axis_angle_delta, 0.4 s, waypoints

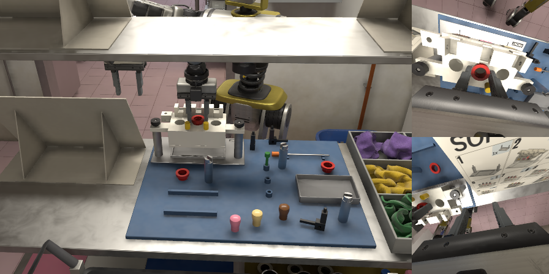R 491 -201 1111, 0 0 -100, 34 -94 0, 54. L 429 -9 1030, 0 0 -100, -34 94 0, 39. Base. Camera 1380 448 1637, -77 -35 -54, -40 91 -2

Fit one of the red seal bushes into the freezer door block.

right position: 0.0 0.0 0.0
left position: 0.0 0.0 -0.9; rotation: -0.39 -0.91 -0.09 0.1; gripper: 3.3
base: 0.0 0.0 0.0
